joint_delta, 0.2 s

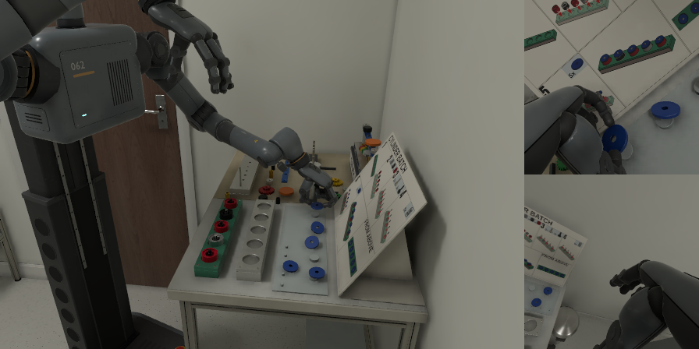R joints 83 65 -40 114 -103 102 -118, 469 -84 488, 0 0 -100, 100 0 0, 96, tips 17 -13 122, 29 106 123, 6 107 125, -18 107 121. L joints 6 37 -23 96 10 -59 47, 579 328 38, 1 -1 -100, -96 -27 -1, 19, tips 17 -21 108, 26 -70 109, 6 -44 72, -13 -40 64. Torso joints 790. Base. Camera 907 -680 645, -41 80 -43, 89 46 0

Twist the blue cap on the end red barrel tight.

R500501500500500500500500t500500500 L494499523564487412536485t501494498i500507497m500500500r500499499 B500500500
